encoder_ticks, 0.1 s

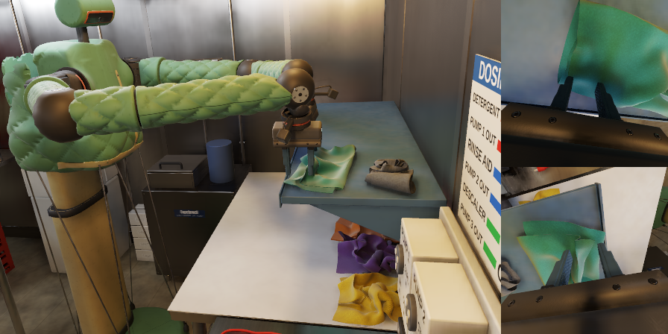R joints 95 49 -93 76 -78 87 -67, 928 -407 1287, -2 18 -98, -100 -7 0, 44. L joints 88 4 -82 67 74 -90 62, 933 -191 1282, 21 0 -98, 0 -100 0, 38. Torso joints 909. Base. Camera 1104 -1336 1646, -29 89 -34, 96 28 -8
3129,2607,989,2911,1160,3041,1280,44,3046,2089,1118,2807,2885,1019,2754,38,909,0,0,2048

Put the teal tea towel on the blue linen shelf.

3126,2607,989,2912,1158,3037,1281,44,3045,2090,1118,2809,2883,1021,2754,38,909,0,0,2048
